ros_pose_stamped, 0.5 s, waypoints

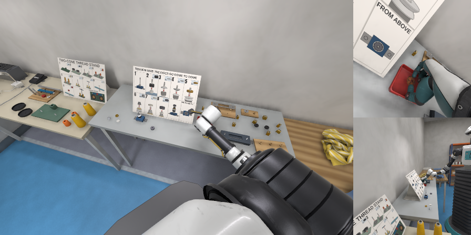R 402 -472 19, 0 0 -100, 69 -73 0, 12, tips 17 27 107, 18 64 108, 7 44 65, -10 42 58, -21 41 52. Base. Head -32 50. Camera 56 -46 688, 54 -34 -77, -53 -85 0
pose: {position: {x: 0.4022, y: -0.4723, z: 0.0187}, orientation: {x: 0.929, y: 0.370, z: 0.000, w: 0.000}}
gripper: {position: 0.0119}
thumb: {thumb_x: 0.0168, thumb_y: 0.0271, thumb_z: 0.1066}
index: {index_x: 0.0181, index_y: 0.0641, index_z: 0.1076}
middle: {middle_x: 0.0067, middle_y: 0.0440, middle_z: 0.0651}
ring: {ring_x: -0.0098, ring_y: 0.0425, ring_z: 0.0577}
little: {little_x: -0.0214, little_y: 0.0406, little_z: 0.0523}
base: {forward: 0.0000, left: 0.0000, turn_left: 0.000}
head: {pan: -0.560, tilt: 0.873}

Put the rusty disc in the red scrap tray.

pose: {position: {x: 0.4021, y: -0.4723, z: 0.0187}, orientation: {x: 0.929, y: 0.370, z: 0.000, w: 0.000}}
gripper: {position: 0.0238}
thumb: {thumb_x: 0.0165, thumb_y: 0.0200, thumb_z: 0.1066}
index: {index_x: 0.0170, index_y: 0.0735, index_z: 0.1079}
middle: {middle_x: 0.0067, middle_y: 0.0430, middle_z: 0.0701}
ring: {ring_x: -0.0099, ring_y: 0.0425, ring_z: 0.0597}
little: {little_x: -0.0204, little_y: 0.0386, little_z: 0.0553}
base: {forward: -0.0001, left: -0.0002, turn_left: 0.000}
